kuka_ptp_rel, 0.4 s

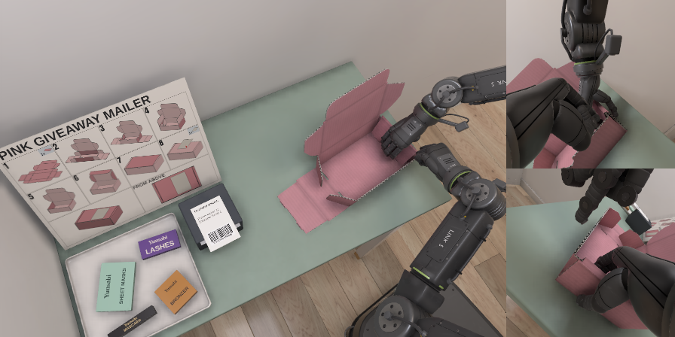R joints 85 26 -124 71 -34 36 99, 537 -87 800, 0 0 -100, 2 100 0, 25, tips 12 21 105, 18 58 105, 3 58 105, -10 58 102, -23 60 92. L joints 29 12 -65 111 -15 -75 55, 467 -79 877, 36 -11 -93, -89 27 -37, 0, tips 18 -37 67, 15 -40 104, 5 -36 63, -9 -34 55, -19 -33 51. Torso joints 728. Base. Camera 372 501 1738, 34 -24 -91, -58 -81 0

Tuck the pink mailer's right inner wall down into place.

R: PTP_REL {A1 -0.18, A2 0.36, A3 0.07, A4 0.00, A5 -0.01, A6 0.10, A7 -0.37}
R: GRIP(10.5)
R: SET_thumb({thumb_x 0.9, thumb_y 10.1, thumb_z -2.9})
R: SET_index({index_x 0.0, index_y -3.2, index_z -0.8})
R: SET_middle({middle_x 0.0, middle_y -1.0, middle_z -0.8})
R: SET_ring({ring_x 0.0, ring_y -2.5, ring_z 0.1})
R: SET_little({little_x 0.0, little_y -5.5, little_z 0.0})
